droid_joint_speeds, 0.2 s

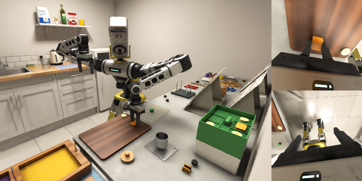R joints 122 37 -78 118 -51 104 -92, 281 -111 262, 0 0 -100, 0 -100 0, 110. L joints -26 113 12 130 -83 65 34, 314 317 25, 0 0 -100, -21 -98 0, 33. Torso joints 349. Base. Camera 915 715 486, -78 -51 -35, -55 84 0

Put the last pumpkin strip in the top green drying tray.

[0.00, 0.00, 0.00, 0.00, 0.00, 0.00, 0.00, 0.00, 0.01, 0.01, 0.01, -0.01, 0.02, 0.01, -0.01, 0.75, 0.000, 0.000, 0.000, 0.00]
